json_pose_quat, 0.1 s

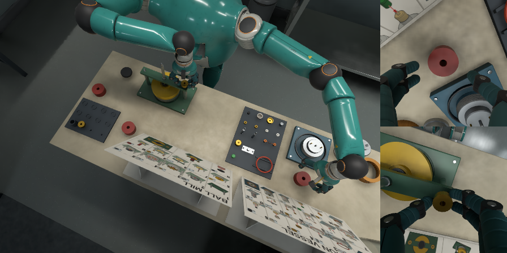R 334 69 148, -1 0 -100, -32 95 0, 25, tips 0 -25 145, 12 16 147, -12 18 147. L 479 660 66, 0 0 -100, -59 -81 0, 73, tips 0 45 145, 12 -45 146, -12 -45 146. Base. Camera 756 271 917, -31 -13 -94, -39 92 0
{"right": {"position": [0.334, 0.069, 0.148], "rotation": [0.003, 0.163, -0.987, 0.000], "gripper": 0.025, "thumb": [0.000, -0.025, 0.145], "index": [0.012, 0.016, 0.147], "middle": [-0.012, 0.018, 0.147]}, "left": {"position": [0.479, 0.660, 0.066], "rotation": [0.001, 0.951, -0.310, -0.001], "gripper": 0.073, "thumb": [0.000, 0.045, 0.145], "index": [0.012, -0.045, 0.146], "middle": [-0.012, -0.045, 0.146]}, "base": [0.000, 0.000, 0.000]}

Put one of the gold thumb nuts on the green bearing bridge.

{"right": {"gripper": 0.031, "thumb": [0.000, -0.027, 0.145], "index": [0.012, 0.021, 0.147], "middle": [-0.012, 0.023, 0.147]}, "left": {"gripper": 0.074}}
